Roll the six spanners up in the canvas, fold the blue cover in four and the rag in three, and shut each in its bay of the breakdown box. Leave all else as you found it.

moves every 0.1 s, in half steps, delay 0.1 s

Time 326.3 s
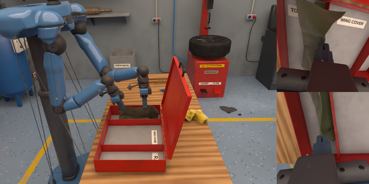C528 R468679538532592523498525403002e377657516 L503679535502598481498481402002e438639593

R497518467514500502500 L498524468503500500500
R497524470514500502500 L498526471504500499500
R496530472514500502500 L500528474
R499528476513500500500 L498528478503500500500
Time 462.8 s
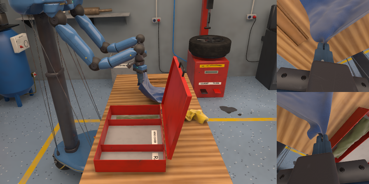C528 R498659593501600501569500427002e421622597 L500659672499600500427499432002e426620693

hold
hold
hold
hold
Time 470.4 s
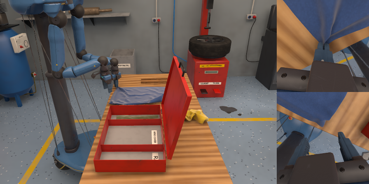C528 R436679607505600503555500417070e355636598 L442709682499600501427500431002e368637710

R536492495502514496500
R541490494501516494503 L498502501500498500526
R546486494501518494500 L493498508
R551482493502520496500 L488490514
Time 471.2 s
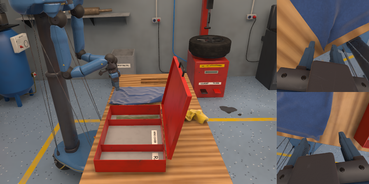C528 R454674605512599503533499405073e370637599 L441704685499600501427500431038e366637710

R555478495501522494500 L559432495501510494500
R553480497501520494500 L573432496501514494505
R552480495501520494500 L582436495501514492500
R551478493502520493500 L582444492501514492503
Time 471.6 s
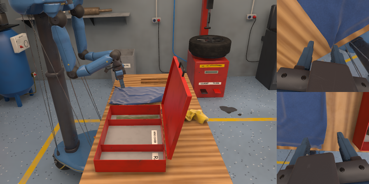C528 R467668604517598501515499401066e383636600 L455687684504600501422504437043e379637706

R549476495502520493500 L581450490501514492500
R549474495501520494500 L582452492501514492503
R549476498500514497503 L588454492501514492500
R550478499502506499497 L592454492501514492500
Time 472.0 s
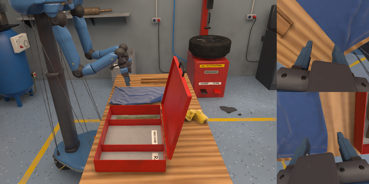C528 R477664602521598500501500400066e390635600 L472677683510600501417509445049e391636703

R550476499 L593454489499510493500
R549474498499500498496 L591452487499506496505
R548472496 L590450488500502497500
R546472497500500500500 L588450492502500499503
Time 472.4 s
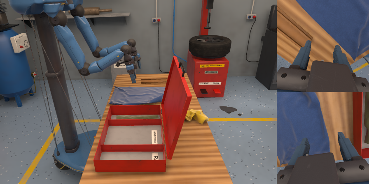C528 R489658602522598499498500400065e405631600 L495666680514599500413513452054e414628698

R546472497 L583448493
R546472497 L581444493
R540474499 L572448498499500498500
R533478500 L558456500499500498503
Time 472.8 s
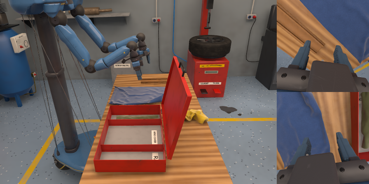C528 R499652601522598499498500400062e413627600 L512655679514599501413513452057e428619695

R526482500500500500503 L543464500
R518486501 L529472498
L514484499
hold
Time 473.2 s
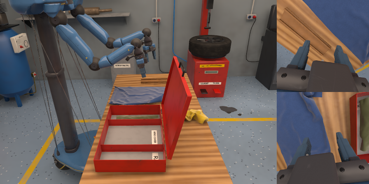C528 R505649602521598499498500400062e419623601 L522648679515599500413513452060e438610694

R498500501499500498496
R500498500
L500500500
R500500500502500499506
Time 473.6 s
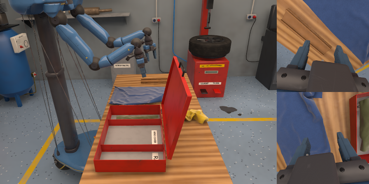C528 R505648602522598499498499400065e419623601 L523647679515599500413513452060e439610694

hold
hold
hold
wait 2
R498498501 L498500501
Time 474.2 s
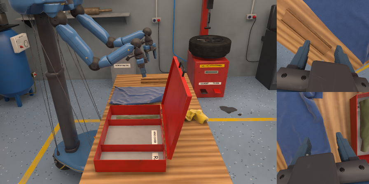C528 R505649602522597500498500400061e419623601 L523647679515599500413513452060e439610694

hold
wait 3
B504500500
B509499500
B514499500
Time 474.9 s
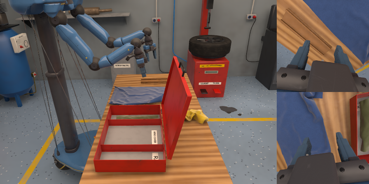C528 R505648602522597500498500400061e420623601 L523647679515599500413513452060e439610694

B518498500
B522498500
B524498500
B526498500
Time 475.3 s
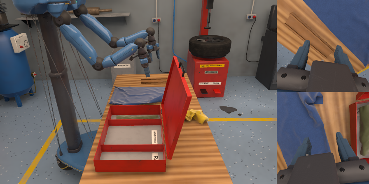C528 R513648601522597500498500400061e427623600 L531647678515599500413513452060e447610693

L498498501 B528497500
B529497500
B529498500
B529498500
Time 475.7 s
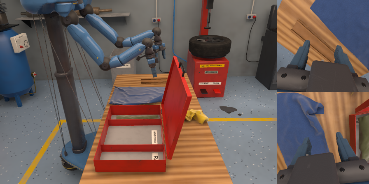C528 R525648599522597500498500400061e440623598 L543647676515599500413513452060e459610692

B528498500
B525498500
B522498500
R496496501500500500500 B519498500
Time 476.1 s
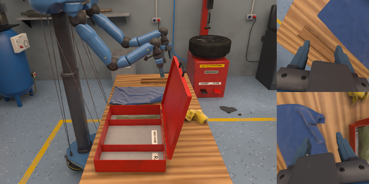C528 R538649598522598500498500400061e452623597 L556647675515599500413513452060e471610690

B515499500
B511499500
B506499500
hold
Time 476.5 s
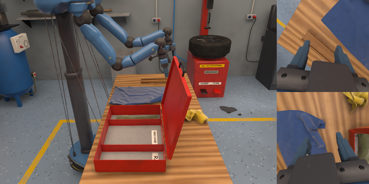C528 R545649597522598500498500400061e459623596 L563647674515599500413513452060e478610690

hold
hold
R497502500 L497502500
R500514500e500514500 L500514500e500514500
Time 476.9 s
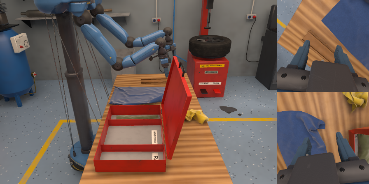C528 R545648597522598500498500400061e460623596 L563647674515599500413513452060e479610689

R503528500e502528499 L503528500e500528500
R503536500e503538500 L503536500e500538500
R500542500e500542500 L500542500e500542500
R498550501e497544500 L498552501e497544500
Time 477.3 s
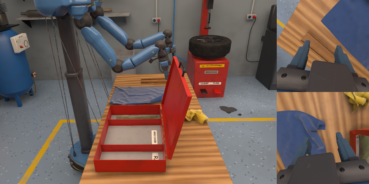C528 R546655597522598500498500400061e459631596 L563654674515599500413513452060e479618689

R498548501e497542500 L497550500e498542501
R497540500e500540500 L499538498e500540500
R499540498e500540500 L500538500e500540500
R500538500e500540500 L500538500e500540500
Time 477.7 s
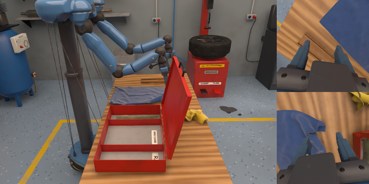C528 R545665597522598500498500400061e459638596 L563663674515599500413513452060e478625689

R500538500e500540500 L500540500e500540500
R500540500e500540500 L500540500e500540500
R500540500e500540500 L500540500e500540500
R500536500e500540500 L500536500e500540500
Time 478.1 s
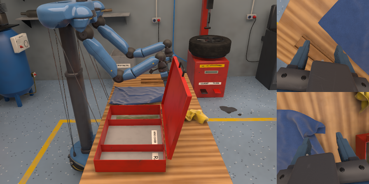C528 R545674597522598500498500400061e459647596 L563672674515599500413513452060e478634689

R500538500e500540500 L500538500e500540500
R500540500e500540500 L498538501e500540500
R498540501e500540500 L498540501e500540500
R498538501e500540500 L500538500e500540500
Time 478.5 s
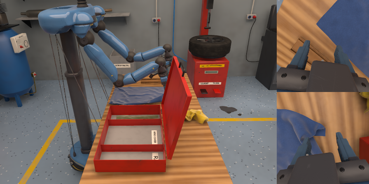C528 R545684597522598500498500400061e459658596 L563682674515599500413513452060e478645689

R499538498e500540500 L500538500e500540500
R499538498e500540500 L500538500e500540500
R500532500e503538500 L500532500e502538499
R500522500e506532501 L499522498e502532499
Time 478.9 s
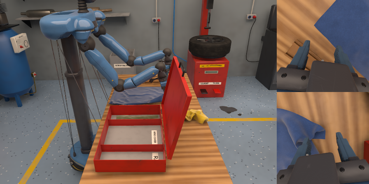C528 R545692597522598500498500400061e459665596 L563690674515599500413513452060e479652689

R500508500e503516500 Le502516499
hold
L498500501
hold
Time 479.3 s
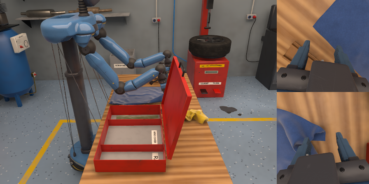C528 R546694597522598500498500400061e460669596 L563693674515599500413513452060e479656689

hold
R497506502501504504494 L505502496501506502497
R493510508502508509484 L512502493501514504490
R492514509501512512500 L517504489501520504500
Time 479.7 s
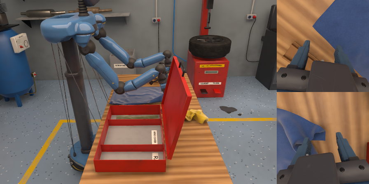C528 R545695597521598500496500400061e460669596 L564693674514599500412513454060e479655689

R492518509501514514475 L519508488502524506500
R492520506501514514500 L520512487502528506500
R492522503501514514481 L521516488502530506490
R494520502503514513500 L519520488503530508500
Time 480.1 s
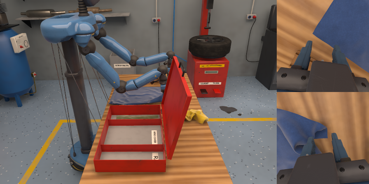C528 R543699599511599499487500401035e462668597 L568695671510600499405509471050e485649688

R496516501503512510497 L515520491503532508495
R496510501501508507500 L512522493502530506500
R498506501501504504500 L508524494501526504497
R498502501 L505520496501522504500
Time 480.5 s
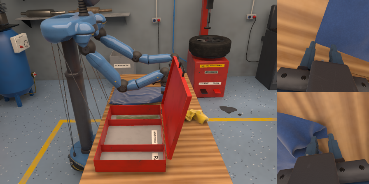C528 R542703599502600500478500402026e465666597 L572700669503600500400503494035e491639686

L502516499502518503500
L500510500501512502500
L500508500501508502500
R500500500
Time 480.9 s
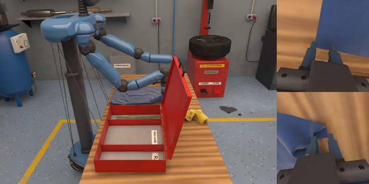C528 R542703599501600500477500403026e465666597 L572704669500600501400500508032e495633685

L498500501500502500503
hold
hold
L500500500500500500495
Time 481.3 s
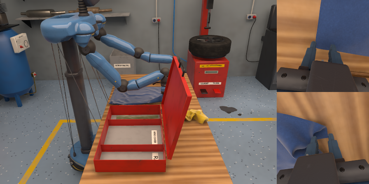C528 R542703599501600500477500403026e465666597 L572705669500600501401500511035e495632685

hold
hold
L500498500500500500505
hold
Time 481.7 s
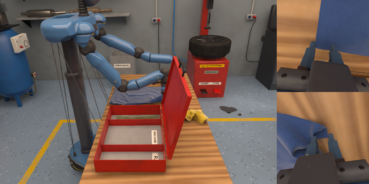C528 R542703599501600500477500403026e465666597 L572705669500600501401500511035e495632685

R500500500
hold
hold
R501510502498500501505 L496508498
R501520502498500501503 L494516499
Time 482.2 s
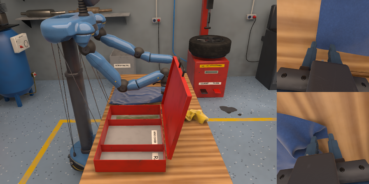C528 R542703599501600500477500403026e465666596 L572705669500600501401500511030e495632685

R501524502 L496520498
R500524500 L498520497
R500520500 L499518496
R498518501 L499516498
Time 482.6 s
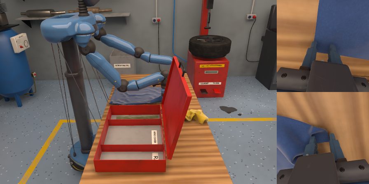C528 R543708599501600499477500403031e465666597 L571709668500600501401500511030e496631685

R498512501 L500512500e512468499
R497510500 L498508501e513464497
R499510498501500502500 Le509478498
hold
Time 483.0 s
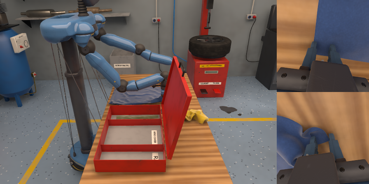C528 R543710600502600500477500403029e464666597 L571711668501600501401500511030e499624684

hold
hold
R500510500498500501494 L501508502500500500494e496514501
L498508501e491532502
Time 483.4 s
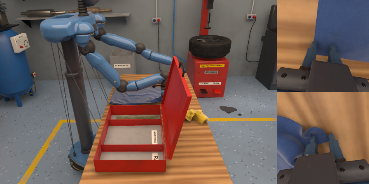C528 R543710600502600501477501403029e464666596 L571711668500600501401500511030e499622684

Le490534503
hold
hold
L500510500500500500497
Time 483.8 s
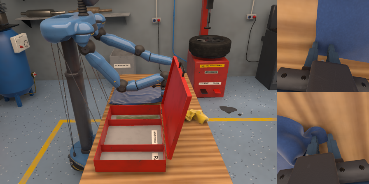C528 R543710600502600500477501403023e464666597 L571711668501600501401500511024e497627684

hold
hold
R500508500498500504494 L498508501500500503496e497508502
L497508500e490522503
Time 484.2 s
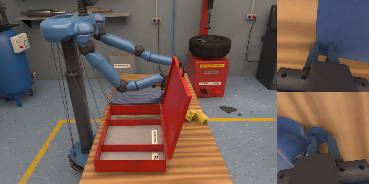C528 R543710600502600500477501403023e464666597 L571711668501600501401500511018e497628684

R500508503500500503490 L496508501500500500494e484534502
R500508503498500501490 L493508501e484530502
R500508500498500501492 L493506501500500500495e488526501
L492506499e490526500
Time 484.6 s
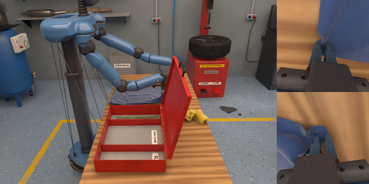C528 R543710600502600500477500403008e464666597 L570711668501600501401501511010e494634685

R500508497500500503495 L493506501501500502495
R500508500 L493506501501500502495
L496508501
hold
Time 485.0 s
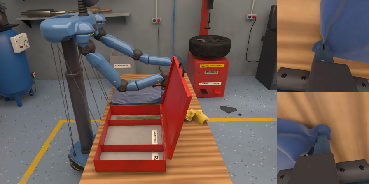C528 R543710600502600500477501403000e464666597 L569711668501600501401501510002e493637685

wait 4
R499508496
R500508490
R501508484
R500510480
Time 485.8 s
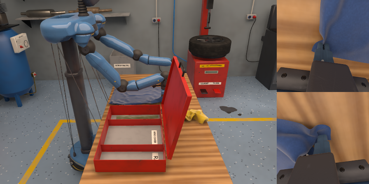C528 R543710600502600500478500403000e464666597 L569711668501600501401501510002e493637685

R499510476
R500510474
R502510476
R502510480
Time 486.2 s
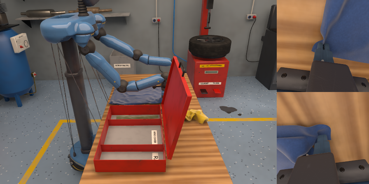C528 R543710596502600500478501403000e464666595 L569711668501600501401501510002e493637685

R501510484
R500508487
R498502491
R499492496498502501531
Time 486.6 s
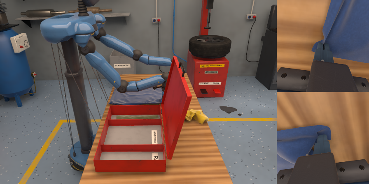C528 R544710593502600500478501403000e465666594 L569711668501600501401501510002e493637685

R502480499
R503472500500500500540 L496508501
R502476499500500500540
R499484498498500501532
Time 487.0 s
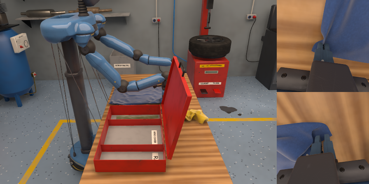C528 R544706592501600500477500403016e466665594 L569711668501600501401501510002e492637685

R500492500
hold
R500500500
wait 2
R502498499500488500500
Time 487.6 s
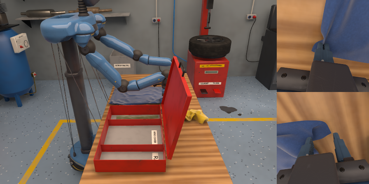C528 R543704592501600499477500403048e466665594 L569711668501600501401501510002e492637685

R504494499500478500503
R506494498501472502500
R506496498501468502496
R506496498500466500500
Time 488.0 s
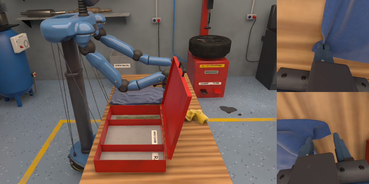C528 R544703592501600500491500400048e467664593 L569711668501600501401501510002e492637685

R506498498500466500493
R508502497500466500500
R508502497500466500496
R505504496500466500500
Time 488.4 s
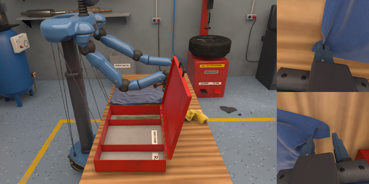C528 R546703591501600500518500402043e468663593 L569711668501600501401501510002e492637685

R503506498500468500500
R503506500500468500500
R503506500500466500500
R503508500500466500500
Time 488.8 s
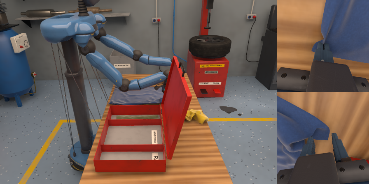C528 R546704591500600500545500411042e469663593 L569711668501600501401501510002e492637685

R502508499500468500497
R500506500500470500500
R500506500500474500496
R501504502500486500506
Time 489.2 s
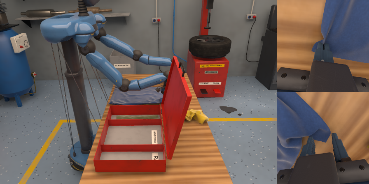C528 R546705591500600501564500423042e468663593 L569711668501600501401501510002e492637685

R502504499500496500500
R502512499
R501520502
R501520502
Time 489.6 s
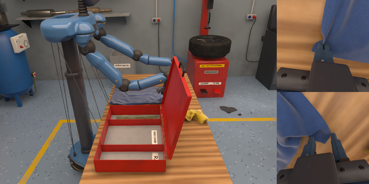C528 R547707591500600501569500427038e468663593 L569711668501600501401501510002e492637685

R500514500
R500510500
R502506499
hold
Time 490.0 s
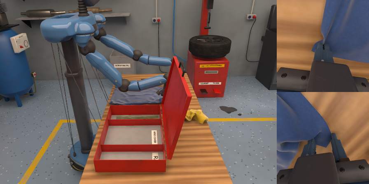C528 R547710591500600501569500427038e468664593 L569711668501600501401501510002e492637685

hold
R500504500500500500493
hold
hold
hold
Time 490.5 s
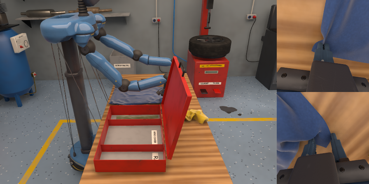C528 R547710591501600501569500427031e468664593 L569711668501600501401501510002e492637685

R500504500500500500497
hold
hold
R500504500500500500495
